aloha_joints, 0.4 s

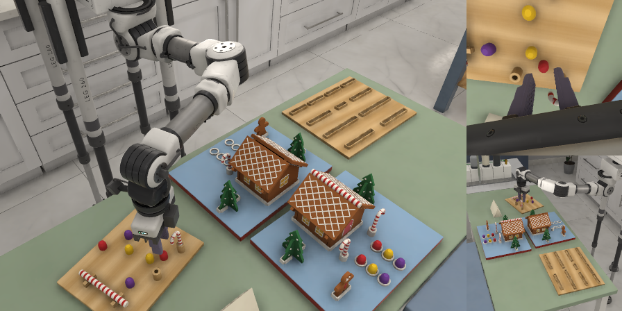R joints -12 99 92 81 80 89 74, 757 -282 69, -1 0 -100, -61 79 0, 28. Torso joints 555. Base. Camera 1234 -487 781, -56 47 -68, 65 76 0
[-0.212, 1.734, 1.611, 1.415, 1.398, 1.559, 1.285, 0.25, 0.555, 0.000, 0.000, 0.000]

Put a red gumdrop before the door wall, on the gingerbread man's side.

[-0.212, 1.728, 1.616, 1.416, 1.404, 1.552, 1.281, 0.25, 0.555, 0.000, 0.000, 0.000]
